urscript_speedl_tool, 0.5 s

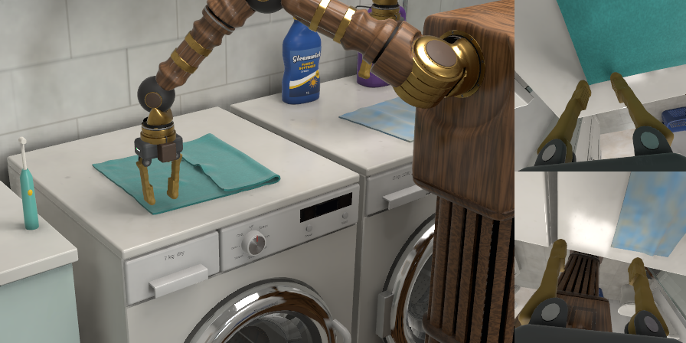R 294 591 1950, 0 100 0, 80 0 59, 100. L -195 735 1567, 0 100 0, 84 0 54, 34. Camera 1628, 0 40 92, 100 0 0

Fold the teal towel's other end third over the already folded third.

speedl(in_tool([0.000, 0.000, 0.000, 0.00, 0.00, 0.00]), a=5) # right
rq_move(0) # right
speedl(in_tool([0.002, -0.004, 0.040, 0.00, -0.01, 0.02]), a=5) # left
rq_move(196) # left
